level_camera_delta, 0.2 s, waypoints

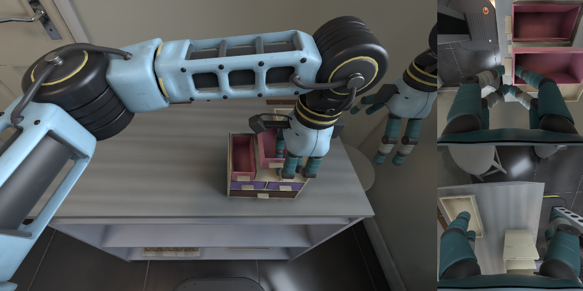R 342 350 299, 0 100 0, -5 0 -100, 112, tips 19 -71 129, 19 71 129, -19 71 129, -19 -71 129. L 137 347 216, 0 100 0, 4 0 100, 9, tips 19 11 130, 19 -14 130, -19 -7 129, -19 3 129. Base. Head 0 53. Camera 527, 0 80 60, 100 0 0

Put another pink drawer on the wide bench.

R500500500t500500500i500501499m500500500r500500500 L485484503500500500491t500488494i500520491m500518490r500484490 B500500500
